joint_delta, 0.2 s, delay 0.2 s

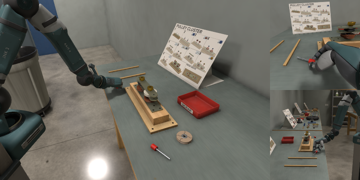R joints 38 29 133 -37 58, 503 -295 19, 69 12 -72, 17 -99 0, 3, tips 17 33 124, 16 60 125, 7 44 64. Torso joints 580. Base. Camera -323 -593 505, 84 20 -51, 19 -98 -7

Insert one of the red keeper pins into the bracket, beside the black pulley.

R501472502526499497t502515495i502485495m500501499
